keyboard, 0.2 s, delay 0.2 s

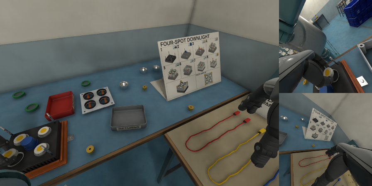R 208 189 116, 0 100 0, 46 0 89, 96, tips 15 -12 123, 21 106 124, 4 106 125. L -388 355 132, 0 100 0, -61 0 79, 27, tips 15 -25 124, 21 -67 125, 4 -67 125. Base. Camera 439, 0 66 75, 100 0 0

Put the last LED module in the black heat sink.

L> x15
